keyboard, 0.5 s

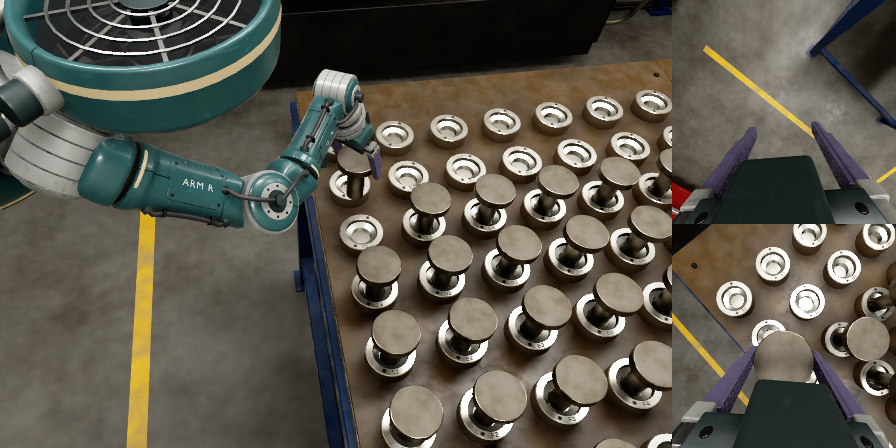R 60 754 702, 20 94 26, 79 0 -61, 76. L -453 788 994, 0 100 0, 81 0 -58, 80. Camera 895, 2 80 59, 100 -3 0

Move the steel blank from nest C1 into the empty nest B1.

R> a6 f22 w39 x14
